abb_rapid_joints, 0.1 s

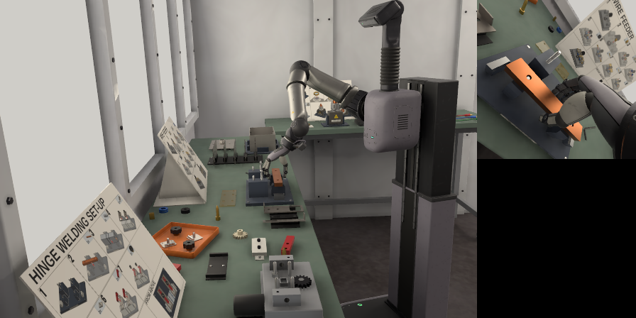R joints 130 31 36 126 -120 -56 117, 459 -93 916, -2 1 -100, 97 -25 -3, 44, tips 13 10 105, 18 67 106, 4 67 105, -10 68 102. Torso joints 772. Base. Camera 953 1425 1403, -22 -94 -25, -97 24 -5
MoveAbsJ [129.6,30.8,36.2,126.4,-120.2,-55.7,116.7], vmax, fine, tool0;
g_MoveTo 44.3;
Set_thumb [12.6,10.4,104.7];
Set_index [18.4,67.3,105.5];
Set_middle [3.9,67.5,105.4];
Set_ring [-10.1,68.1,102.2];
Set_torso [772.3];
Set_base [0.0,0.0,0.0];

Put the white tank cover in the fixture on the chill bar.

MoveAbsJ [131.2,31.1,36.5,126.7,-118.3,-55.7,115.2], vmax, fine, tool0;
g_MoveTo 43.9;
Set_thumb [12.3,10.9,104.7];
Set_index [17.6,67.2,105.5];
Set_middle [2.9,67.5,105.4];
Set_ring [-10.0,68.4,102.2];
Set_base [0.0,0.1,0.0];
